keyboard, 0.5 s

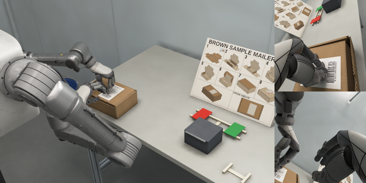R -238 867 1256, 55 58 61, 38 -82 43, 21, tips 15 32 134, 25 69 136, 7 69 135, -11 70 131. L -223 954 1412, 1 100 0, -99 1 16, 0, tips 19 -53 131, 25 -58 136, 5 -47 131, -11 -55 132. Base. Camera 1846, -4 57 82, 100 8 0

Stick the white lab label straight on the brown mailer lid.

R> x1 L> a13 r10 s18
